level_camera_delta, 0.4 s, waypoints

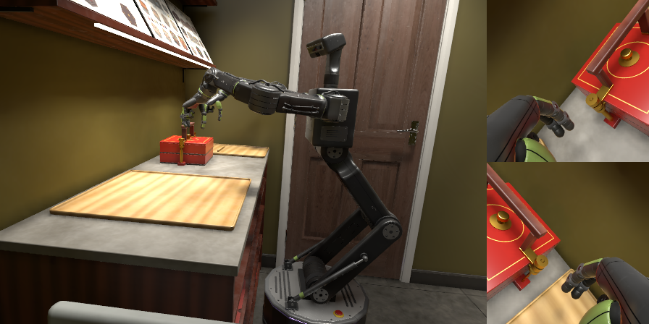R -165 137 1705, 0 100 0, -98 0 -21, 60, tips 15 9 125, 24 84 126, 6 85 125, -10 40 66, -21 39 59. L -200 137 1307, 0 100 0, 90 0 -43, 60, tips 15 -9 124, 24 -84 126, 6 -84 125, -10 -40 66, -21 -39 59. Base. Camera 1196, 1 22 98, 100 -4 0

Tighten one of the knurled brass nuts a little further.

done
